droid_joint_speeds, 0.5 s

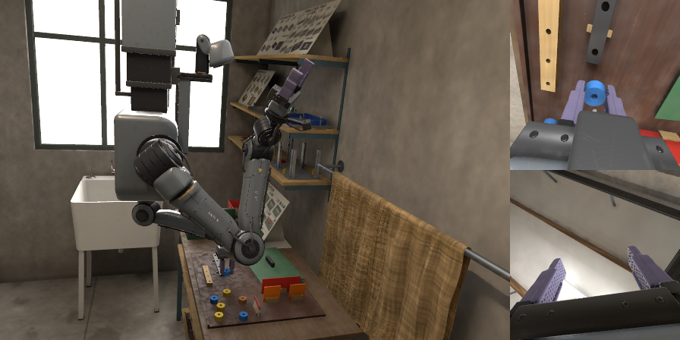R joints 42 7 -21 136 49 -5 -39, 394 -308 923, 26 -46 85, 53 80 27, 94. L joints -16 3 -16 104 41 -87 72, 314 205 61, 0 0 -100, 99 12 0, 31. Torso joints 626. Base. Camera 84 -1279 914, 20 95 -25, 98 -19 8

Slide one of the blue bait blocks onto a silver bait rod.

[0.00, 0.00, 0.00, 0.00, 0.00, 0.00, 0.00, 0.00, 0.02, -0.13, 0.77, 0.08, -0.22, -0.14, -0.56, 1.00, 0.000, 0.000, 0.000, 0.000]
